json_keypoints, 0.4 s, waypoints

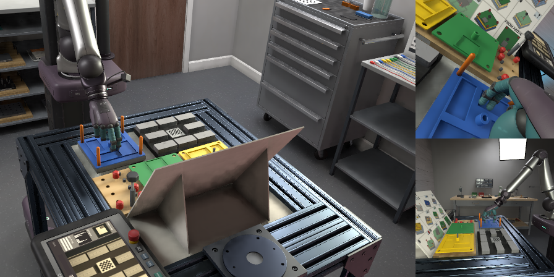R 517 -41 888, 2 2 -100, 100 -6 2, 51, tips 15 12 124, 24 78 125, 6 78 125, -10 41 61, -22 39 56. Base. Camera 1597 -443 1643, -69 49 -53, 53 84 9
{"arm": {"points": [513.9, -43.8, 1008.4, 481.4, -39.3, 887.6, 552.4, -43.2, 889.3], "thumb": [15.1, 12.1, 124.1], "index": [24.2, 78.1, 125.5], "middle": [6.3, 78.2, 125.2], "ring": [-9.9, 40.6, 61.2], "little": [-21.8, 39.2, 55.7]}, "base": [0.0, 0.0, 0.000]}

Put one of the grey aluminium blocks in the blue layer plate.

{"arm": {"points": [514.0, -43.7, 1008.5, 483.9, -39.4, 887.7, 550.1, -43.0, 889.3], "thumb": [15.1, 16.1, 124.2], "index": [24.1, 77.5, 125.7], "middle": [6.6, 77.1, 125.0], "ring": [-9.8, 40.2, 65.8], "little": [-21.3, 39.3, 59.3]}, "base": [0.0, 0.1, 0.001]}
